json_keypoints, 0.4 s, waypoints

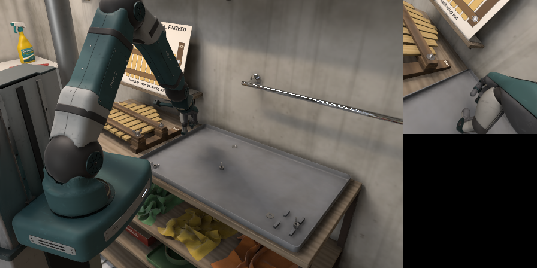R 104 563 98, 0 0 -100, 10 99 0, 20, tips 17 22 106, 17 72 108, 6 44 74. Base. Camera 491 -458 650, -28 84 -46, 95 32 0
{"arm": {"points": [104.1, 563.1, 217.6, 102.4, 543.0, 97.6, 106.5, 583.2, 97.6], "thumb": [16.8, 22.4, 106.4], "index": [16.6, 72.0, 108.1], "middle": [6.1, 43.7, 74.1]}, "base": [0.0, 0.0, 0.000]}

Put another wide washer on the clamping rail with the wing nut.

{"arm": {"points": [105.6, 562.6, 218.4, 103.6, 542.3, 98.4, 107.7, 583.0, 98.4], "index": [16.6, 72.1, 108.0], "middle": [6.1, 43.8, 73.5]}, "base": [-0.1, 0.0, -0.216]}
